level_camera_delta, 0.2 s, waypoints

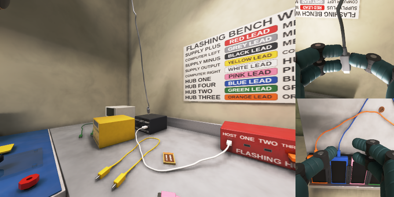R 496 -44 -37, 0 100 0, -80 0 61, 22, tips 0 -20 146, 12 19 147, -12 19 146. L -54 -453 330, 77 26 58, -61 0 80, 7, tips 0 14 129, 12 -10 130, -12 -11 130. Base. Head 22 0. Camera 187, 0 0 100, 100 0 0

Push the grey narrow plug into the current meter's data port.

R500500500500500500501i500501500m500501500 L531501514500505500493t500495498i500504498m500504498 B500500500 E499500
